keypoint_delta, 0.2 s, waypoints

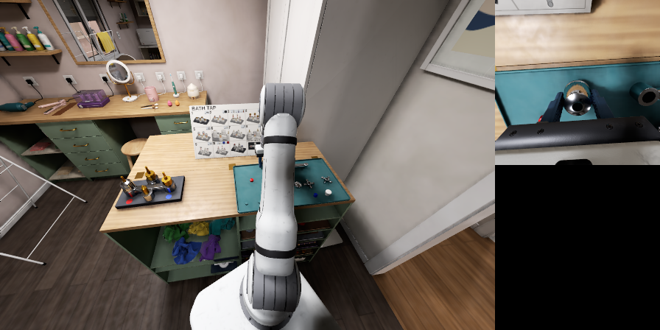R 97 611 668, 1 100 -1, 99 0 16, 48. Base. Head -31 43. Camera 657, 0 68 74, 100 0 0

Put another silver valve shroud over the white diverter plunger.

R358463472510500501491501498 B500500500 E501500
